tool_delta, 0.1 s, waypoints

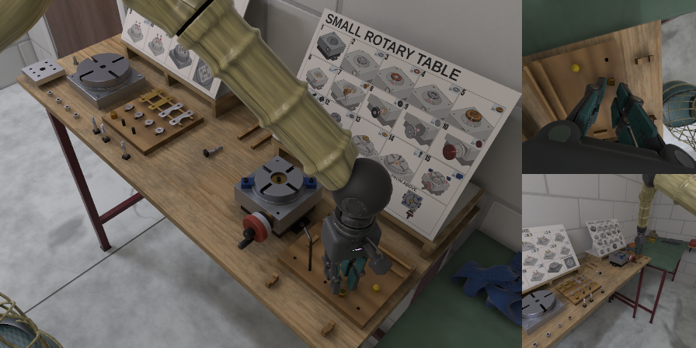R 144 734 466, -1 100 0, -97 0 -26, 20. Base. Camera 1650, 0 71 70, 100 0 0

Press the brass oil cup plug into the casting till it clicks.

R500500515500500500500 B500500500
